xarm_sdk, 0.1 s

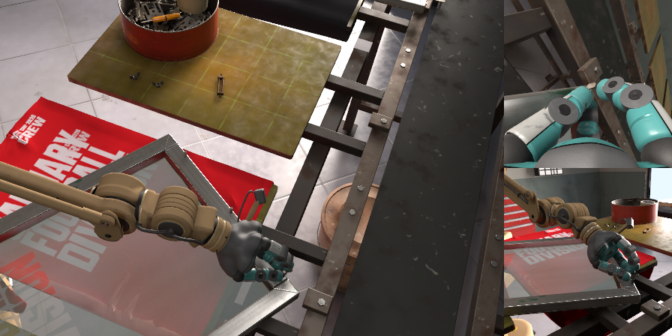R 813 -475 64, 70 -50 -50, -29 -85 44, 8, tips 0 -6 117, 19 11 120, -13 7 122. Camera 542 -850 1001, 27 52 -81, 92 -39 6
arm.set_servo_cartesian([813.0, -475.4, 64.1, 138.8, -48.2, 14.1])
arm.set_gripper_position(48)
arm.move_thumb(0.0, -6.1, 117.2)
arm.move_index(19.1, 11.0, 119.9)
arm.move_middle(-12.5, 7.2, 121.5)

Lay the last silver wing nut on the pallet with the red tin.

arm.set_servo_cartesian([813.2, -476.1, 63.7, 139.2, -48.2, 15.8])
arm.set_gripper_position(0)
arm.move_thumb(0.0, -1.6, 114.2)
arm.move_index(19.8, 11.2, 119.9)
arm.move_middle(-6.0, 2.9, 118.0)
